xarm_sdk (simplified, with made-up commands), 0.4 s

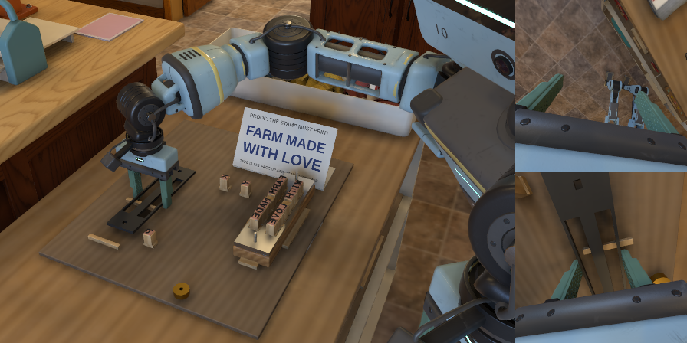R 619 -410 22, 0 0 -100, 79 -62 0, 58. L 414 307 329, 0 0 -100, 0 -100 0, 110. Base. Camera 630 496 737, -20 -78 -59, -97 23 2
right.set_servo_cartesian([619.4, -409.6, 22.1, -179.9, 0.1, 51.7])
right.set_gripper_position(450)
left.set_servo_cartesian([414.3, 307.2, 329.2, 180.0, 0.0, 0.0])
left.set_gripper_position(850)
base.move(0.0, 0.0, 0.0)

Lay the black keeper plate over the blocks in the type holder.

right.set_servo_cartesian([614.3, -408.0, 57.6, -179.9, 0.0, 51.8])
right.set_gripper_position(373)
base.move(-0.1, 0.0, 0.0)
